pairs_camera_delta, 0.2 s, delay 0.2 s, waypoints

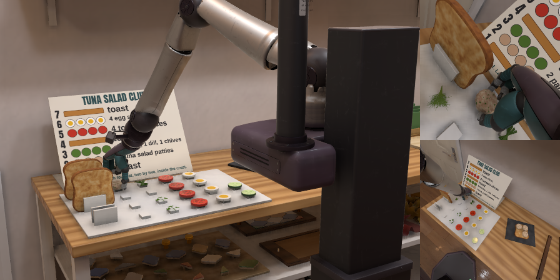R -276 127 1555, 1 97 25, -78 -15 61, 27, tips 15 16 124, 15 73 125, 7 43 71, -10 40 63, -21 40 57. Base. Camera 529, -1 -97 -24

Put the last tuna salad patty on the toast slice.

position x=+20 y=-33 z=+1 grip=-15 thumb thumb_x=+1 thumb_y=+12 thumb_z=-1 index index_x=+1 index_y=-11 index_z=-2 middle middle_x=+0 middle_y=+0 middle_z=-5 ring ring_x=+0 ring_y=+0 ring_z=-5 little little_x=+0 little_y=+0 little_z=-3 | base forward=+0 left=+0 turn_left=+0.0
